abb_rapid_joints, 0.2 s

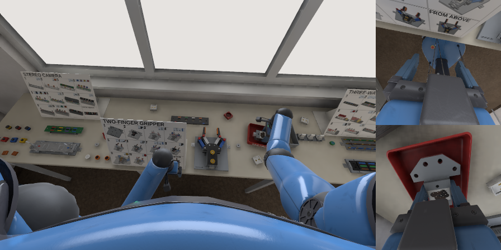R joints 28 31 48 0 -80 75, 543 -463 31, -1 0 -100, -97 22 1, 56. L joints -30 -19 124 0 -106 28, 283 97 112, 0 0 -100, -4 -100 0, 94. Torso joints 776. Base. Camera 98 1 886, 51 1 -86, 2 -100 0
T_ROB_R: MoveAbsJ [28.2,31.4,48.0,0.0,-79.8,74.7], vmax, fine, tool0;
T_ROB_R: g_MoveTo 55.8;
T_ROB_L: MoveAbsJ [-30.1,-18.8,124.5,0.2,-105.6,27.6], vmax, fine, tool0;
T_ROB_L: g_MoveTo 93.8;
Set_torso [776.0];
Set_base [0.0,0.0,0.0];

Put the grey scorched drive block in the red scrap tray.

T_ROB_R: MoveAbsJ [28.0,32.1,46.2,0.0,-78.7,74.8], vmax, fine, tool0;
T_ROB_R: g_MoveTo 71.8;
T_ROB_L: MoveAbsJ [-30.1,-18.7,124.4,0.2,-105.6,27.6], vmax, fine, tool0;
